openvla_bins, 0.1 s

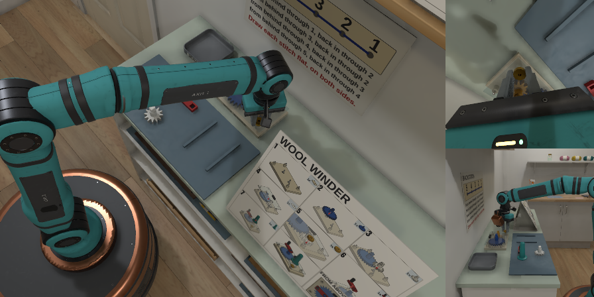R 106 -81 1101, -4 44 90, -98 15 -12, 25. Base. Camera 1001, 4 -44 -90

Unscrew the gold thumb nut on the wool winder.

128 128 128 130 110 92 38 128 128 128
